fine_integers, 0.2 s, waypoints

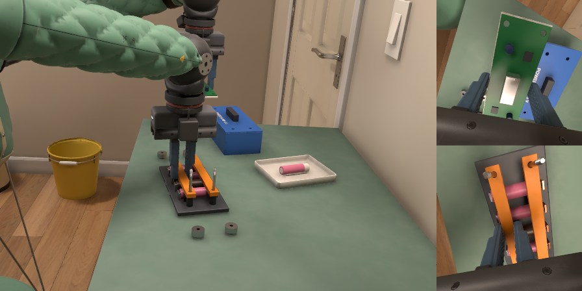R 679 -208 42, 0 0 -100, 92 39 0, 15. L 657 81 133, 0 0 -100, 92 39 0, 57. Camera 811 -984 416, -8 92 -38, 99 11 7
67924,-20774,4217,-17361,-26130,13,1498,65750,8083,13278,-17295,-26179,-40,5731

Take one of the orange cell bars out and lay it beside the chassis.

67968,-20713,4655,-17376,-26145,28,955,65737,8082,13314,-17293,-26177,-46,5465
